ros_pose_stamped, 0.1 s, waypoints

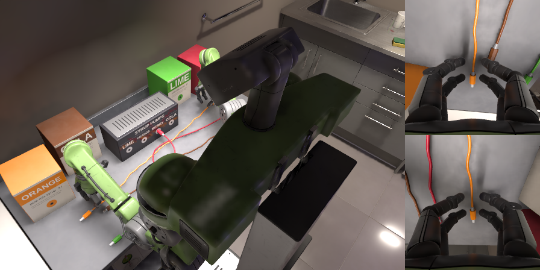R 565 -470 54, 0 -2 -100, 100 7 0, 26, tips 18 -22 146, 18 21 146, -18 21 146, -18 -21 146. L 485 229 54, 0 2 -100, -99 -14 0, 27, tips 19 22 146, 18 -21 146, -18 -22 146, -18 22 146. Base. Camera -165 403 1025, 44 -52 -73, -73 -68 4
right_pose: {position: {x: 0.5651, y: -0.4700, z: 0.0538}, orientation: {x: 0.682, y: 0.731, z: -0.007, w: 0.006}}
right_gripper: {position: 0.0264}
right_thumb: {thumb_x: 0.0184, thumb_y: -0.0218, thumb_z: 0.1460}
right_index: {index_x: 0.0184, index_y: 0.0206, index_z: 0.1460}
right_middle: {middle_x: -0.0184, middle_y: 0.0206, middle_z: 0.1460}
right_ring: {ring_x: -0.0184, ring_y: -0.0207, ring_z: 0.1457}
left_pose: {position: {x: 0.4851, y: 0.2288, z: 0.0545}, orientation: {x: -0.755, y: 0.655, z: 0.006, w: 0.005}}
left_gripper: {position: 0.0274}
left_thumb: {thumb_x: 0.0186, thumb_y: 0.0225, thumb_z: 0.1459}
left_index: {index_x: 0.0184, index_y: -0.0209, index_z: 0.1458}
left_middle: {middle_x: -0.0184, middle_y: -0.0218, middle_z: 0.1460}
left_ring: {ring_x: -0.0184, ring_y: 0.0222, ring_z: 0.1459}
base: {forward: 0.0000, left: 0.0000, turn_left: 0.000}

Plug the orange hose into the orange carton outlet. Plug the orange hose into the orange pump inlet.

right_pose: {position: {x: 0.5655, y: -0.4871, z: 0.0386}, orientation: {x: 0.683, y: 0.731, z: -0.006, w: 0.007}}
right_gripper: {position: 0.0201}
right_thumb: {thumb_x: 0.0184, thumb_y: -0.0202, thumb_z: 0.1461}
right_index: {index_x: 0.0184, index_y: 0.0184, index_z: 0.1456}
right_middle: {middle_x: -0.0184, middle_y: 0.0184, middle_z: 0.1456}
right_ring: {ring_x: -0.0184, ring_y: -0.0185, ring_z: 0.1454}
left_pose: {position: {x: 0.4806, y: 0.2454, z: 0.0388}, orientation: {x: -0.756, y: 0.655, z: 0.006, w: 0.004}}
left_gripper: {position: 0.0247}
left_thumb: {thumb_x: 0.0186, thumb_y: 0.0220, thumb_z: 0.1463}
left_index: {index_x: 0.0184, index_y: -0.0209, index_z: 0.1462}
left_middle: {middle_x: -0.0184, middle_y: -0.0212, middle_z: 0.1464}
left_ring: {ring_x: -0.0184, ring_y: 0.0221, ring_z: 0.1462}
base: {forward: 0.0007, left: 0.0002, turn_left: 0.000}
